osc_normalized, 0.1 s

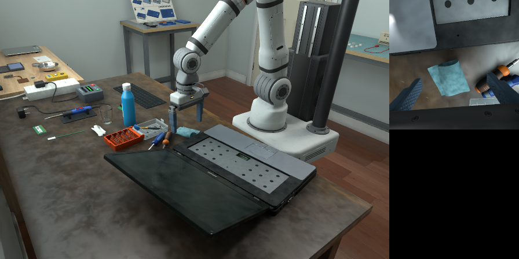R 430 -43 50, -1 1 -100, 99 17 -1, 110. Base. Camera 945 730 546, -50 -71 -49, -82 57 2

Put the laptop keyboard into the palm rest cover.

[0.007, -0.016, -0.009, 0.000, 0.000, 0.000, -1.00, 0.000, 0.000, 0.000]
